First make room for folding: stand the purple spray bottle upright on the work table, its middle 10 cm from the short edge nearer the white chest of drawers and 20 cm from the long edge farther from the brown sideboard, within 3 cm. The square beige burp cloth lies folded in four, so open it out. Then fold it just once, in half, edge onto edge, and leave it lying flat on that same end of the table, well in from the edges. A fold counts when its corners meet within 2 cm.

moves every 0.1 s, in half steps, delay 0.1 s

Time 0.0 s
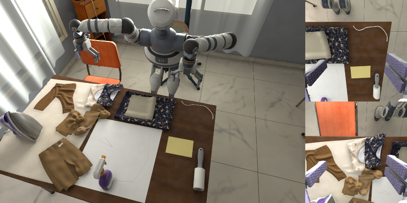C552 R390702492500600500596500472120e457650496 L535695430499600500596501473120e590657466

hold
R500500498
R495500492498500500500
R488500481494500501500e491492509
R483502467488498501500e485484515
R480500454482496504500e481482518
R477498438478496504500e478478524
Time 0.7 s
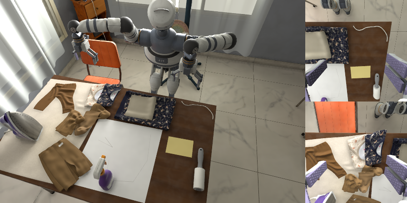C552 R387702488500600496596499473120e455648497 L535695430499600500596501473120e590657466

R481500423474492502500e474478526
R490504409470486501500e472478528
R503510397468478501500e474482526
R521518390468466501500e478488520
R542528386470456503500e481492514
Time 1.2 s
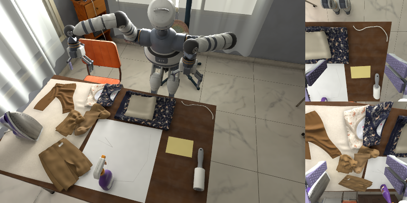C552 R384703466501596473599495485120e447643503 L535695430499600500596501473120e590657466

R564536382470450505500e485494511
R586538378466448505500e485498507
R602532377462450503500e481500508
R610520378458458500500e475500508
R614506382453474494500e467500511
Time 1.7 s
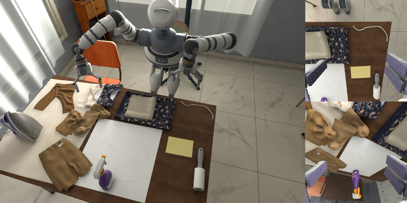C552 R403713434516586451595499530120e442643505 L535696430499600500596501473120e590657466

R607490389452496484500e457502516
R594476400457516472500e445506519
R575464415465534461500e436510522
R559458437474546454500e430514526
R543458464486548455500e426518530
